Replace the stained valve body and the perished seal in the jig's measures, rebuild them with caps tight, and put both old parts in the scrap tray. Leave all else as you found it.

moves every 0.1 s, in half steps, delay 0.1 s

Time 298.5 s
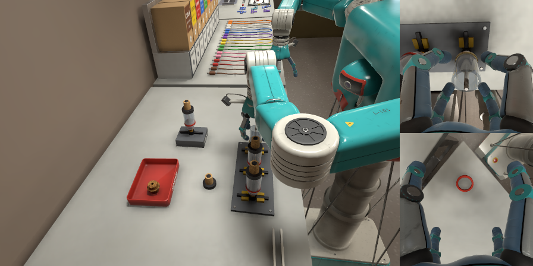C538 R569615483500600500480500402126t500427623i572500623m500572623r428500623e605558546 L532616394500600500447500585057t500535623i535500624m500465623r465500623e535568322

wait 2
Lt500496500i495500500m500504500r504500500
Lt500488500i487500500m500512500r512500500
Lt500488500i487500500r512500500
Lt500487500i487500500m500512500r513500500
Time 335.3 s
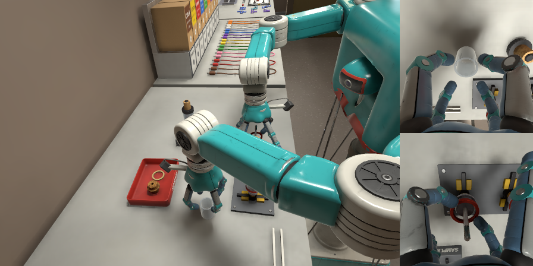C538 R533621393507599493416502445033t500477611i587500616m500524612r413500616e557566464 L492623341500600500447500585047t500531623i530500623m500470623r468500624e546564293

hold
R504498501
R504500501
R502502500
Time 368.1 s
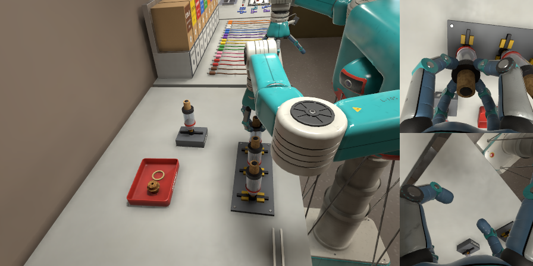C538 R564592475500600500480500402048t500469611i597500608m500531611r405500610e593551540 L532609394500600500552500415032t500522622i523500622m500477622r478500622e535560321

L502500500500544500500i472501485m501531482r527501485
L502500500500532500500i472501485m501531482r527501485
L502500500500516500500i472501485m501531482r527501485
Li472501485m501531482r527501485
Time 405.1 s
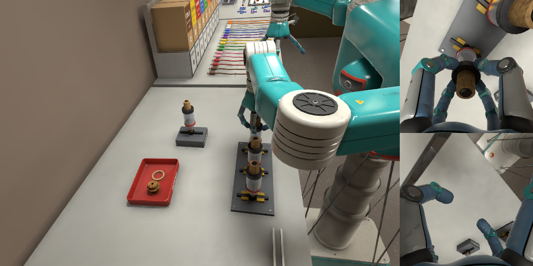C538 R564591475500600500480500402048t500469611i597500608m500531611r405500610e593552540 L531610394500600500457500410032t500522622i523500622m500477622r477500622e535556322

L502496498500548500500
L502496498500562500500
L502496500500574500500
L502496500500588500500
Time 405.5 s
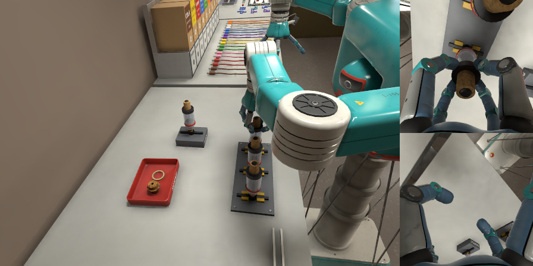C538 R564592475500600500480500402048t500469611i597500608m500531611r405500610e593552540 L532610394500600500425500434032t500522622i523500622m500477622r477500622e535557321

L502494500500598500500
L502494500500602500500
L502496500500604500500
L502496500500604500500
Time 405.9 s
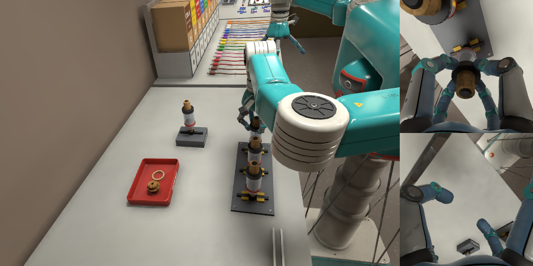C538 R564592475500600500480500402048t500469611i597500608m500531611r405500610e593552540 L532610394500600500400500499032t500522622i523500622m500477622r477500622e535558322

L502496500500604500500
L502498498500604500500
L502498498500602500500
L502496498500594500500
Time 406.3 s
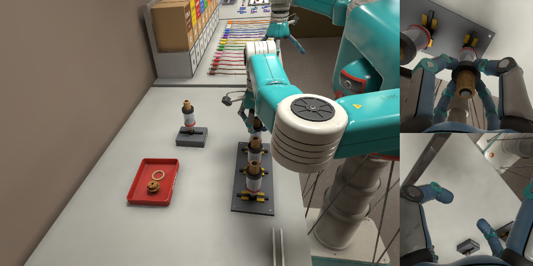C538 R564592475500600500480500402048t500469611i597500608m500531611r405500610e593552540 L532610394500600500428500569032t500522622i523500622m500477622r477500622e535559322

L502494500500582500500
L502496500500568500500
L500496500500556500500
L502496498500542500500
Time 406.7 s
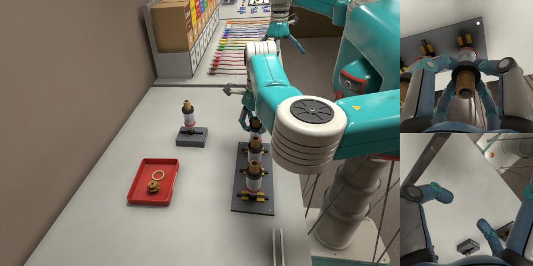C538 R564592475500600500480500402048t500469611i597500608m500531611r405500610e593552540 L531610394500600500477500597032t500522622i523500622m500477622r477500622e535559322

L502496498500530500500
L502496500500516500500
Lt500476486i467500479m500535477r534500478
Lt500473483i463500474m500538472r538500473
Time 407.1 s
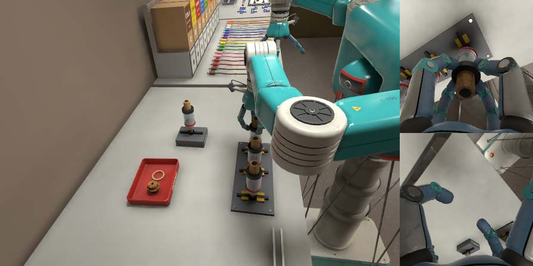C538 R564591475500600500480500402048t500469611i597500608m500531611r405500610e593552540 L531610394500600500495500600032t500522622i523500622m500477622r477500622e535559322

Lt500470480i460500470m500541467r541500468
L502496498500504500500t500469479i459500468m500542465r542500466
L502496500500526500500t500474484i464500475m500538473r537500474
L502496500500550500500t500476486i467500479m500535477r534500478
L502496500500562500500t500477487i468500480m500534478r533500479
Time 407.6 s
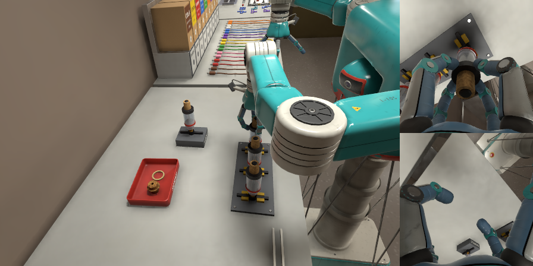C538 R564591475500600500480500402048t500469611i597500608m500531611r405500610e593552540 L531610394500600500508500600032t500522622i523500622m500477622r478500622e535560322

L502496498500562500500t500478487i469500481m500533479r532500480e500494498
L502494498500562500500
L502494500500558500500t500475485i465500477m500537475r536500476
L502494500500538500500t500472482i462500472m500540470r539500471
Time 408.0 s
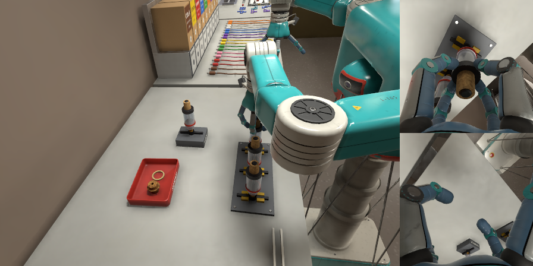C538 R564592475500600500480500402048t500469611i597500608m500531611r405500610e593552540 L532610394500600500551500586032t500522622i523500622m500477622r477500622e535559322

Lt500469479i459500468m500542465r542500466
hold
hold
hold
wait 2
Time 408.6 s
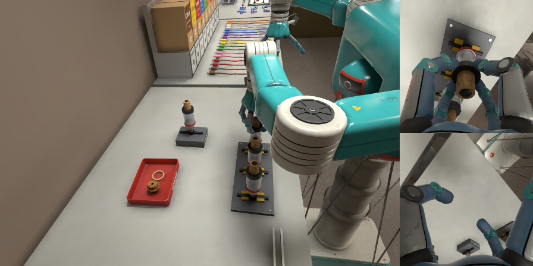C538 R564592475500600500480500402048t500469611i597500608m500531611r405500610e593552540 L532610394500600500560500580031t500522622i522500622m500477622r478500622e535559322

hold
L502494498500528500500
L500494498500554500500
L502494500500562500500
L502494500500562500500
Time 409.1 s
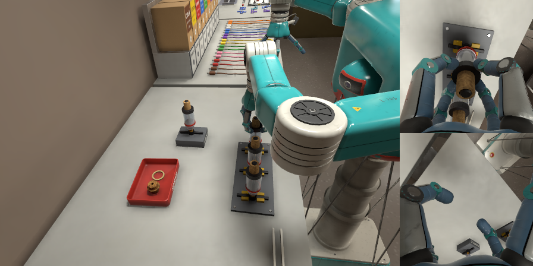C538 R564592475500600500480500402048t500469611i597500608m500531611r405500610e593552540 L531610394500600500581500558031t500522622i522500622m500477622r478500622e535559321

L502496500500564500500
L502496500500560500500
L502494500500538500500
hold
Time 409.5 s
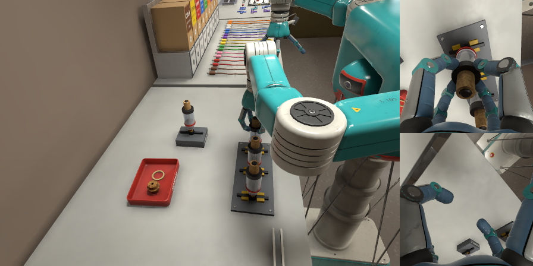C538 R564592475500600500480500402048t500469611i597500608m500531611r405500610e593552540 L531610394500600500597500523031t500522622i522500622m500477622r478500622e535560322

hold
L502496498502528502500
L502496498502554502500
L502496498500564500500
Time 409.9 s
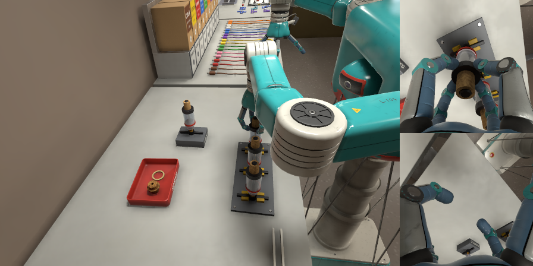C538 R564591475500600500480500402048t500469611i597500608m500531611r405500610e593552540 L531610394500600501600500504031t500522622i522500622m500477622r478500622e535560321

L502496500498566500500
L502496500500566500500
L502496500500562500500
L502496500500540500500m500541467r540500468
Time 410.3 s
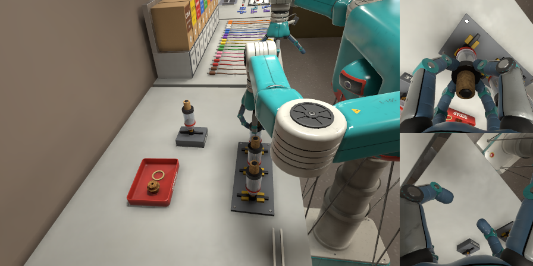C538 R564592475500600500480500402048t500469611i597500608m500531611r405500610e593552540 L531610394500600500592500460025t500519620i519500620m500481620r481500620e535561321

L502494500i462500468r539500468
hold
hold
L502496500500526500500t500474483i463500472m500537472r537500472
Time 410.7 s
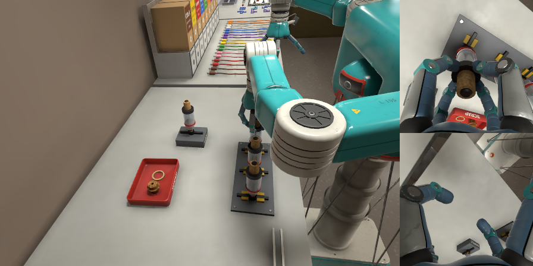C538 R564592475500600500480500402048t500469611i597500608m500531611r405500610e593552540 L531610394500600500589500454024t500519620i519500620m500481620r481500620e535560321

L502496500500552500500t500477485i467500476m500534476r534500476
L502496500500564500500t500476485i466500475m500535475r534500475
L502496500502564500500t500473482i463500471m500538470r538500470
L502496500502562500500t500472480i461500468m500540467r539500467
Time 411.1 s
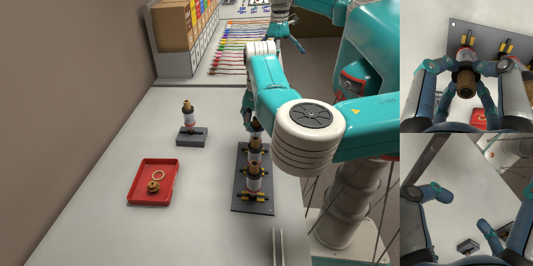C538 R564592475500600500480500402048t500469611i597500608m500531611r405500610e593552540 L531610394500600500562500422025t500519620i519500620m500480621r481500621e535561322

L502494500500558500500
L502494500500538500500
L502496500
hold
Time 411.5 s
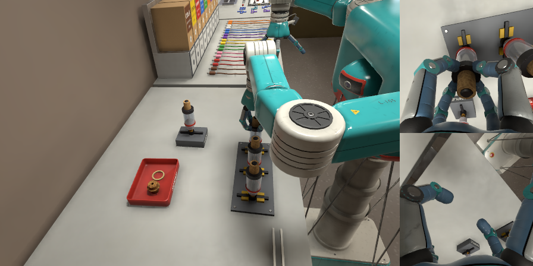C538 R564592475500600500480500402048t500469611i597500608m500531611r405500610e593552540 L531610394500600500539500408025t500519620i519500620m500481621r481500621e534561322

hold
hold
hold
hold
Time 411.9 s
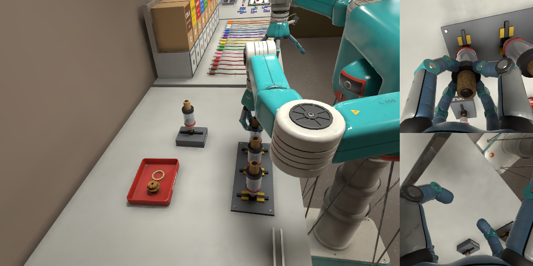C538 R564592475500600500480500402048t500469611i597500608m500531611r405500610e593552540 L531610394500600500539500408025t500519620i519500620m500481621r481500621e534561322

hold
hold
hold
hold
L502496500500502500500
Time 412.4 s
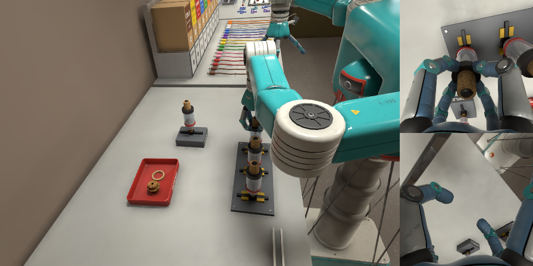C538 R564592475500600500480500402048t500469611i597500608m500531611r405500610e593552540 L531610394500600500539500408025t500519620i519500620m500481621r481500621e534561322

hold
hold
hold
hold
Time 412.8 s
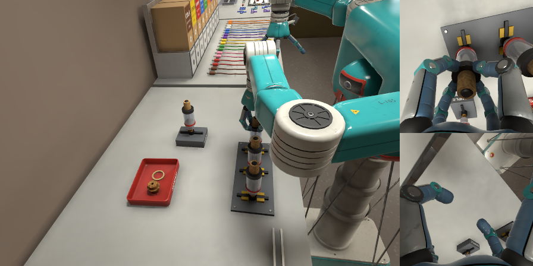C538 R564591475500600500480500402048t500469611i597500608m500531611r405500610e593552540 L531610394500600500538499407025t500519620i519500620m500481621r481500621e534561322

hold
hold
hold
hold
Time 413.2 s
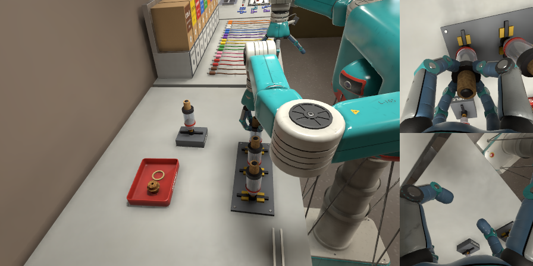C538 R564592475500600500480500402048t500469611i597500608m500531611r405500610e593552540 L531610394500600500538500407025t500519620i519500620m500481621r481500621e534561322

hold
hold
hold
hold
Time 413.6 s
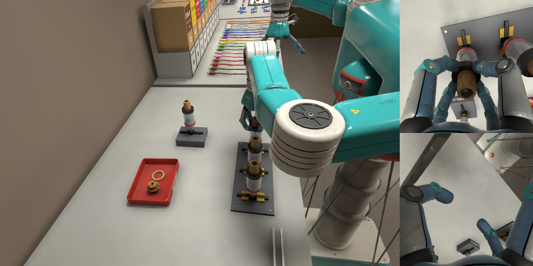C538 R564591475500600500480500402048t500469611i597500608m500531611r405500610e593552540 L531610394500600500538500407025t500519620i519500620m500481621r481500621e534561322

hold
hold
hold
hold
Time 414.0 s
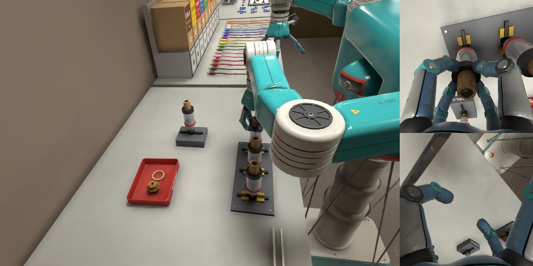C538 R564591475500600500480500402048t500469611i597500608m500531611r405500610e593552540 L531610394500600500538500407025t500519620i519500620m500481621r481500621e534561322

hold
hold
hold
hold
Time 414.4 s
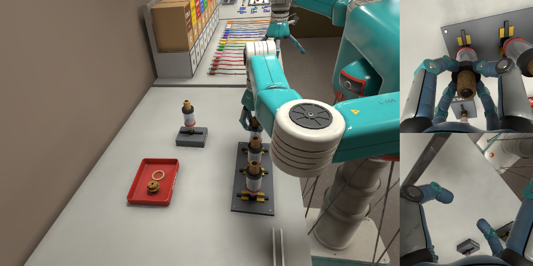C538 R564591475500600500480500402048t500469611i597500608m500531611r405500610e593552540 L531610394500600500538500407025t500519620i519500620m500481621r481500621e534561322

hold
hold
hold
hold
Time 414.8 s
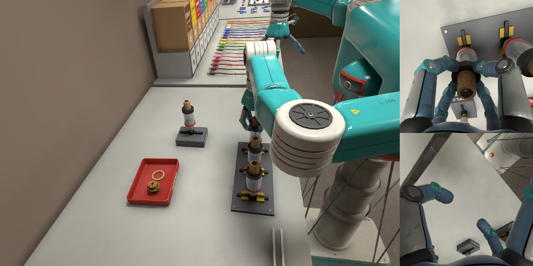C538 R564591475500600500480500402048t500469611i597500608m500531611r405500610e593552540 L531610394500600500538500407025t500519620i519500620m500481621r481500621e534561322

hold
hold
hold
hold
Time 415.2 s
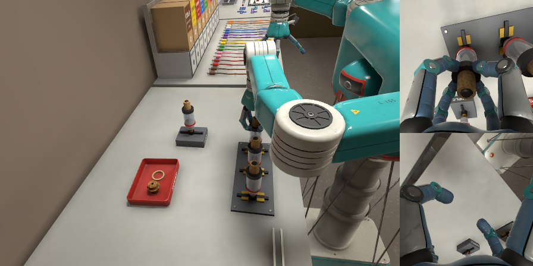C538 R564591475500600500480500402048t500469611i597500608m500531611r405500610e593552540 L531610394500600500538500407025t500519620i519500620m500481621r481500621e534561322

hold
hold
L504498501
L504502501
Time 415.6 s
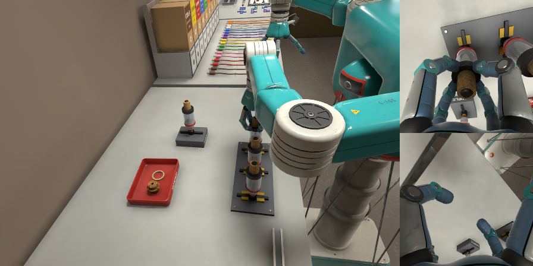C538 R564591475500600500480500402048t500469611i597500608m500531611r405500610e593552540 L532610394500600500538500408025t500519620i519500620m500481621r481500621e534561322

L504502501
L504500501t500474483i464500472m500537471r537500471
Lt500477485i467500476m500535475r534500475
Lt500476485i466500476r535500475
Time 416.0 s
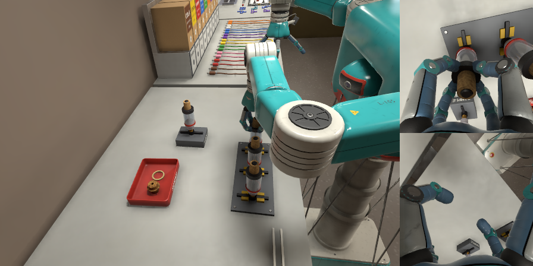C538 R564592475500600500480500402048t500469611i597500608m500531611r405500610e593552540 L532611394500600500538500408025t500519620i519500620m500480621r481500621e534561322

Lt500473482i463500471m500538470r538500470
Lt500478487i469500479m500532478r531500479
Lt500494498i490500496m500511496r510500496
Lt500506502i505500502m500495502r495500502
Lt500513502i512500502m500488502r488500502
Lt500514501i515500501m500486501r486500501
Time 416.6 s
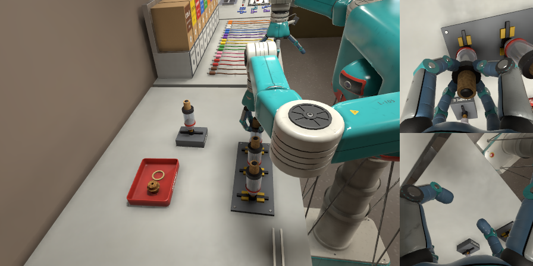C538 R564592475500600500480500402048t500469611i597500608m500531611r405500610e593552540 L532611394500600500538500407031t500522622i522500622m500478622r478500622e534561322

Lt500510501i512500501
Li506500500r494500500
Lm500498500r498500500
Li501500500
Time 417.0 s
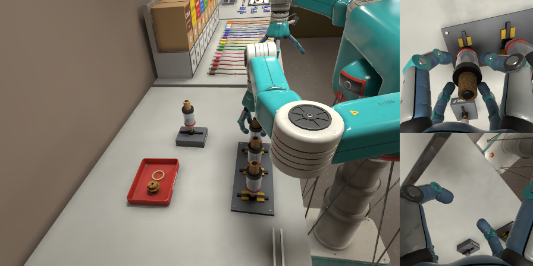C538 R564591475500600500480500402048t500469611i597500608m500531611r405500610e593552540 L532611394501600500538500407056t500535623i535500623m500465623r465500623e534562322

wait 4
L500498500
hold
hold
hold
L502494500500478500500
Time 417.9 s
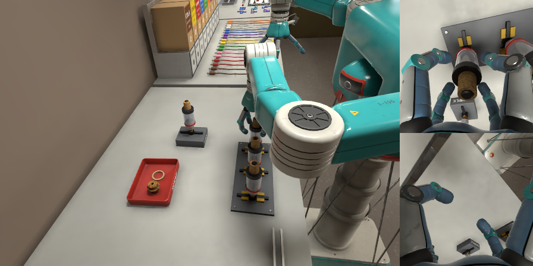C538 R564591475500600500480500402048t500469611i597500608m500531611r405500610e593552540 L532611394500600500538500407056t500535623i535500623m500465623r465500623e534562322

L502494498500454500500
L502492498500430500500
L502494498500410500500e501490496
L502494498500402500500
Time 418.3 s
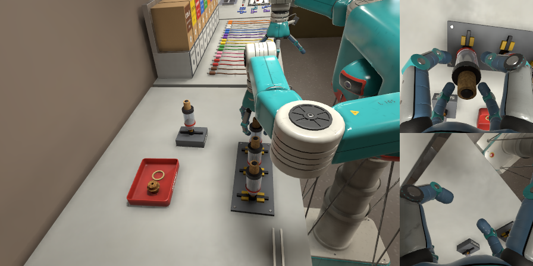C538 R564592475500600500480500402048t500469611i597500608m500531611r405500610e593552540 L532611394501600500577500436056t500535623i535500623m500465623r465500623e535561322

L502492498500400500500
L502492498500400500500
L502492498500402502500
L502494498500420502500
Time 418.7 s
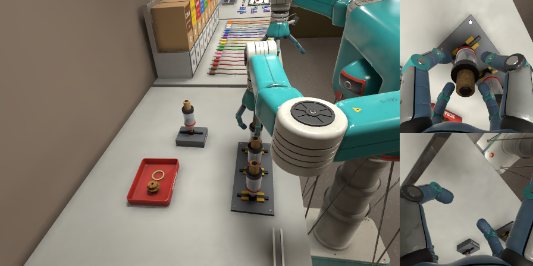C538 R564591475500600500480500402048t500469611i597500608m500531611r405500610e593552540 L532610394500600500600500504056t500535623i535500623m500465623r465500623e535559321

L502494500500442500500
L502494500500468500500
hold
hold
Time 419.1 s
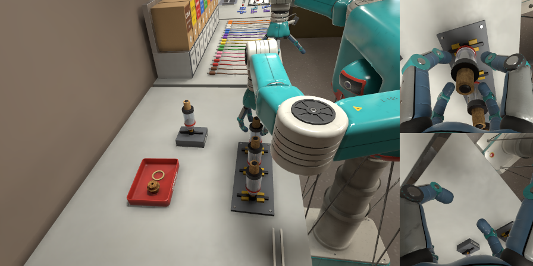C538 R564591475500600500480500402048t500469611i597500608m500531611r405500610e593552540 L532609394500600500595500532056t500535623i535500623m500465623r465500623e535559321

hold
L500498502
L499500504
hold
hold
